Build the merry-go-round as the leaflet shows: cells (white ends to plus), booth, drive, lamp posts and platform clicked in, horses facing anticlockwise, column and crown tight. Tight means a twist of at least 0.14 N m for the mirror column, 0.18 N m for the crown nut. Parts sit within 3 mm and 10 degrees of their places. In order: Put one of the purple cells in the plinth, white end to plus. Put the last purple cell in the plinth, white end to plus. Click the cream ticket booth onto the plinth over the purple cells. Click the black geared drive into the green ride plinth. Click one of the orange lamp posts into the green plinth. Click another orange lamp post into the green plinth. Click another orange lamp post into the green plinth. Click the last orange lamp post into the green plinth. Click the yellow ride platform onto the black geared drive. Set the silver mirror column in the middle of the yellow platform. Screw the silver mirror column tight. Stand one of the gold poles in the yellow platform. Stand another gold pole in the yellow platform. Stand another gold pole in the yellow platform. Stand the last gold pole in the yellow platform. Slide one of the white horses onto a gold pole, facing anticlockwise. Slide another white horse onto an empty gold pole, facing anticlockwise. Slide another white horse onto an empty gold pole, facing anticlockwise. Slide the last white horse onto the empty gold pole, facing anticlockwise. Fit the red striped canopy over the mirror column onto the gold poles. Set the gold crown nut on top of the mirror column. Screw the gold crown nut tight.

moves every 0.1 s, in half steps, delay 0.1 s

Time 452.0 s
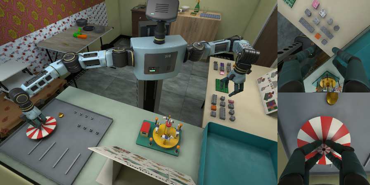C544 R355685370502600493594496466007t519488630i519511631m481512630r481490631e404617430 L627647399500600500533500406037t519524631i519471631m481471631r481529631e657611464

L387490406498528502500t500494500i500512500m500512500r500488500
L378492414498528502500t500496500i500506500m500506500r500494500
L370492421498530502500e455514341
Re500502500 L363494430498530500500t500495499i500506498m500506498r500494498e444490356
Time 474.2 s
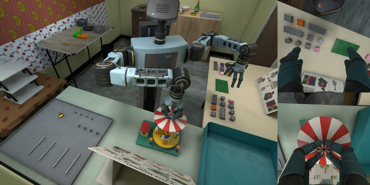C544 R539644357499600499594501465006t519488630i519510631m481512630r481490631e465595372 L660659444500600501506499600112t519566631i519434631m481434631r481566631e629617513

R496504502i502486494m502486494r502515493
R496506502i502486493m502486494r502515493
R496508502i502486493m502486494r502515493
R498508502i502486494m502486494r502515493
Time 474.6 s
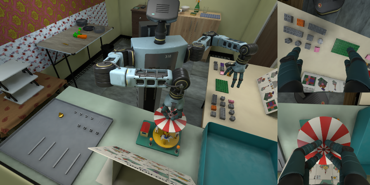C544 R539645357499600499594501465006t519488630i519510631m481512630r481490631e465595372 L660659444500600501506499600112t519566631i519434631m481434631r481566631e629617513

R498510502i502486494m502486494r502515493
R498510502i502487494m502486494r502515493
R496512500i502486494m502486494r502515493
R496512500i502486494m502486494r502515493
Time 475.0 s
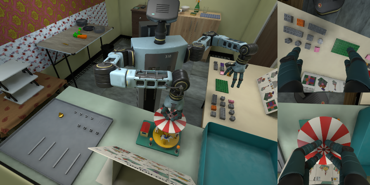C544 R539646357499600500594501465006t519488630i519510631m481512630r481490631e465596371 L660659444500600501506499600112t519566631i519434631m481434631r481566631e629617513

R496512500i502486494m502486494r502515493
R498512500i502486494m502486494r502515493
R498512500i502486493m502486494r502515493
R496514502i502486493m502486494r502515493
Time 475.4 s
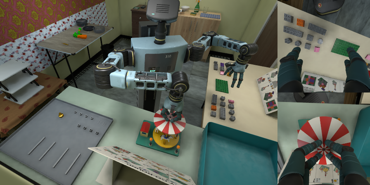C544 R539649357499600499594501465006t519488630i519510631m481512630r481490631e464597371 L660659444500600501506499600112t519566631i519434631m481434631r481566631e629617513

R496514502i502486494m502486494r502515493
R496514502i502486494m502486494r502515493
R498514502i502486494m502486494r502515493
R498514500i502486494m502486494r502515493
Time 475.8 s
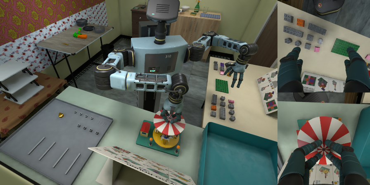C544 R539651357499600500594501465006t519488630i519510631m481512630r481490631e464599371 L660659444500600501506499600112t519566631i519434631m481434631r481566631e629617513

R498514500i502486494m502486494r502515493
R498514500i502486494m502486494r502515493
R498514500i502486493m502486494r502515493
R496514502i502486493m502486494r502515493
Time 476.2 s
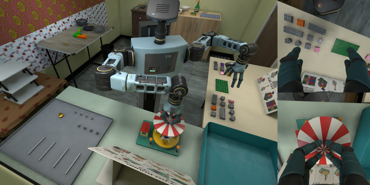C544 R539653357499600499594501465006t519488630i519510631m481512630r481490631e464600371 L660659444500600501506499600112t519566631i519434631m481434631r481566631e629617513

R496510502i502486494m502486494r502515493
R496506502i502486494m502486494r502515493
Ri502486494m501486494r502515493
Ri502486494m501486494r502515493
Ri502486494m501486494r502515493
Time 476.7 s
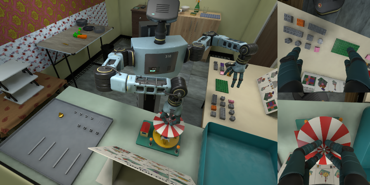C544 R539655357499600500594501465006t519488630i519510631m481512630r481490631e464600371 L660659444500600501506499600112t519566631i519434631m481434631r481566631e629617513

R498498500i502486494m501486494r502515493
Ri502486494m501486494r501515493
Ri502486494m501486494r501515493
Ri502486494m501486494r501515493
Ri502486493m501486494r501515493
Ri502486493m501486494r501515493
Rt499506498i501490496m501489496r501511495
Rt500502500i500497499m500496499r500504499
Rt500499500i500501500m500501500r500499500
Rt500497500i500503500m500503500r500497500
Rt500495500i500505500m500505500r500495500
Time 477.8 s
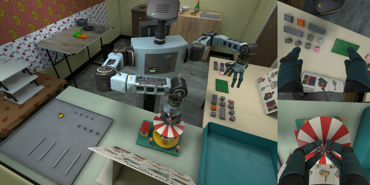C544 R539655357499600499594501465008t519488631i519511631m481513631r481489631e464600371 L660659444500600501506499600112t519566631i519434631m481434631r481566631e629617513

Rt500489500i500512499m500511500r500488499
Rt500491500i500513499r500487499
Rt500495500i500509500m500505500r500492500
Ri500503500r500497500
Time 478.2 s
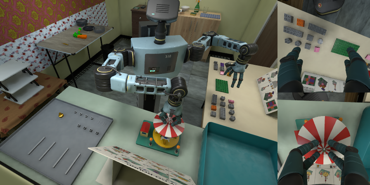C544 R539655357499600499594501465027t519478631i519521631m481522631r481479631e464600371 L660659444500600501506499600112t519566631i519434631m481434631r481566631e629617513

Ri500499500
Ri500498500r500501500
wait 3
R496480504
R492462507
R477452510
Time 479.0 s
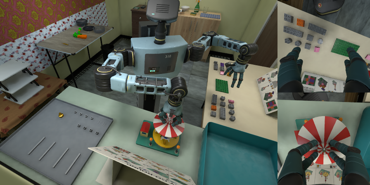C544 R539655357499600499594501465030t519477631i519523631m481523631r481477631e464600371 L660659444500600501506499600112t519566631i519434631m481434631r481566631e629617513

R455452515500498498500
R419462520500496498500
R389472522500494500500
R368484527502492500500e379502545
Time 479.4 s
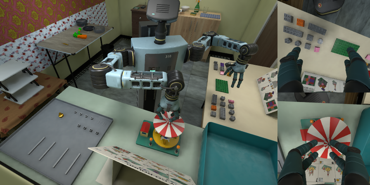C544 R531647359500600499594500466030t519477631i519523631m481523631r481477631e453598373 L660659444500600501506499600112t519566631i519434631m481434631r481566631e629617513

R358492532502492502500
R356498534502490502500
R358502530500490502500
R356506530502490502500
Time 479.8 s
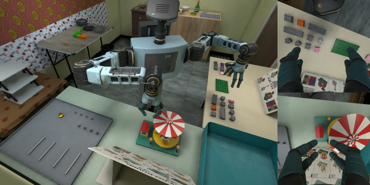C544 R512645362500600499595500470030t519477631i519523631m481523631r481477631e438599380 L660659444500600501506499600112t519566631i519434631m481434631r481566631e629617513

R354508530502490502500
R352510533502488502500
R352512533500488502500
R352514537500488502500
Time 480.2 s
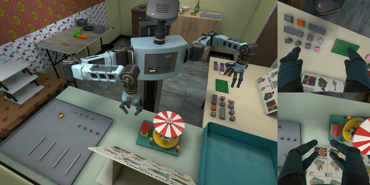C544 R489646366500600499597499476030t519477631i519523631m481523631r481477631e419605395 L660659444500600501506499600112t519566631i519434631m481434631r481566631e629617513

R353514541500488502500
R354512538502486504500
R358512536502486504500
R358510536502486504500e481540632
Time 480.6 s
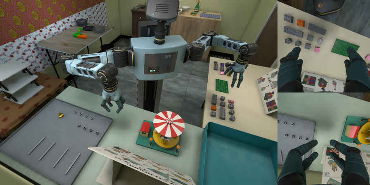C544 R465648371501600498598499483030t519477631i519523631m481523631r481477631e407612418 L660658444500600501506499600112t519566631i519434631m481434631r481566631e629617513

R357512540500486502500e493546629
R357514544500488502500e503536626
R357518546500488502500e511518624
R359524546502488502500e516488617
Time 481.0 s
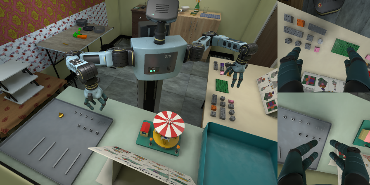C544 R442650377501600498600499490030t519477631i519523631m481523631r481477631e404618439 L660658444500600501506499600112t519566631i519434631m481434631r481566631e629617513

R361530544502488504500e521474601
R363532542500488504500e522476587
R364536540500488504500e523490567
R364542540500488504500
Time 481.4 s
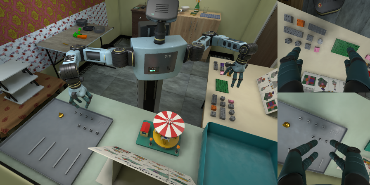C544 R420654383501600499600499497030t519477631i519523631m481523631r481477631e406616456 L660658445500600501506499600112t519566631i519434631m481434631r481566631e629617513

R365546542500490502500
R365552542500490502500
R363554542500492502500e509504519
R368558539500492504500e505508510
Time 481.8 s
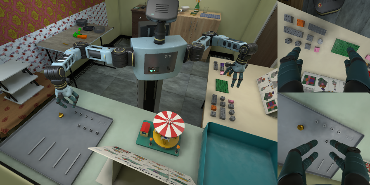C544 R399661389501600499600499503030t519477631i519523631m481523631r481477631e409616464 L660658445500600501506499600112t519566631i519434631m481434631r481566631e629617513

R376564539500494504500
R394580534500494504500
R412590526
R441586516
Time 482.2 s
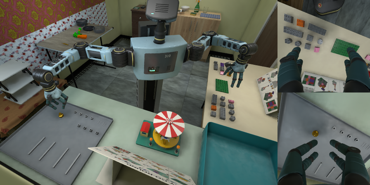C544 R378672395501600499600499507030t519477631i519523631m481523631r481477631e409617464 L659658445500600501506499600112t519566631i519434631m481434631r481566631e629617513

R465570509
R484546503
R494524502
hold
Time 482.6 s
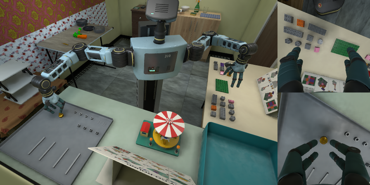C544 R371684397501600499600499508030t519477631i519523631m481523631r481477631e408618462 L659658445501600501506499600112t519566631i519434631m481434631r481566631e629617513

hold
hold
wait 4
R504500498
hold
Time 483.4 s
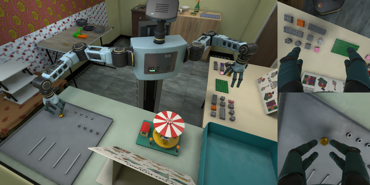C544 R370685397500600499600500508030t519477631i519523631m481523631r481477631e408618462 L659658445501600501506499600112t519566631i519434631m481434631r481566631e629617513

R504500498
hold
hold
hold
R502518498500498500500
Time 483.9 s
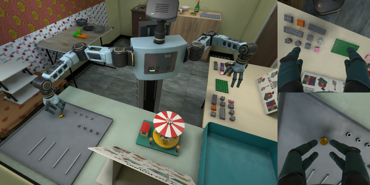C544 R371685396500600499600500508030t519477631i519523631m481523631r481477631e408618462 L659658445501600501506499600112t519566631i519434631m481434631r481566631e629617513

R502536498
R502554500e497514492
R500560500e497516490
R500552502e500518494
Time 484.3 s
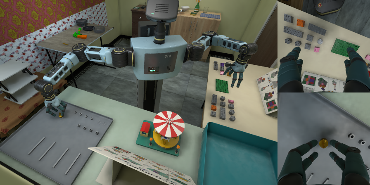C544 R371691396500600499600500509030t519477631i519523631m481523631r481477631e408619461 L660658445501600501506499600112t519566631i519434631m481434631r481566631e629617513

R500538502e500508496
hold
hold
hold
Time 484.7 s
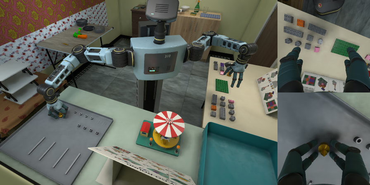C544 R371697397500600499600500509030t519477631i519523631m481523631r481477631e408621460 L659658445501600501506499600112t519566631i519434631m481434631r481566631e629617513

hold
Rt500504500i500496500m500496500r500504500
hold
Rt500504500m500496500r500504500
Rt500504500i500496500m500496500r500504500
Rt500504500i500496500m500496500r500504500
